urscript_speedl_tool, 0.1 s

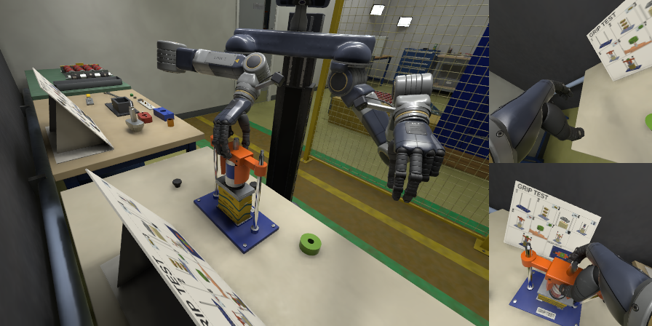R -11 284 533, 13 95 -29, -77 -8 -63, 44, tips 15 16 125, 24 75 125, 7 75 125, -10 43 55, -22 42 50. L 321 266 368, -4 94 -33, 38 32 87, 72, tips 15 -3 124, 24 -90 126, 6 -91 126, -10 -41 66, -21 -39 59. Base. Camera 517, 2 51 86, 100 -5 0

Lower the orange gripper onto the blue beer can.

speedl(in_tool([0.000, 0.000, 0.000, 0.00, 0.00, 0.00]), a=5) # right
rq_move(130) # right
set_thumb([0.001, -0.013, 0.001]) # right
set_index([0.002, 0.014, 0.000]) # right
set_middle([0.001, 0.014, 0.001]) # right
set_ring([0.000, 0.000, 0.000]) # right
set_little([0.000, 0.000, 0.000]) # right
speedl(in_tool([0.000, 0.000, 0.000, 0.00, 0.00, 0.00]), a=5) # left
rq_move(64) # left
set_thumb([0.000, 0.000, 0.000]) # left
set_index([0.000, 0.000, 0.000]) # left
set_middle([0.000, 0.000, 0.000]) # left
set_ring([0.000, 0.000, 0.000]) # left
set_little([0.000, 0.000, 0.000]) # left
set_base([0.000, 0.000, 0.00])
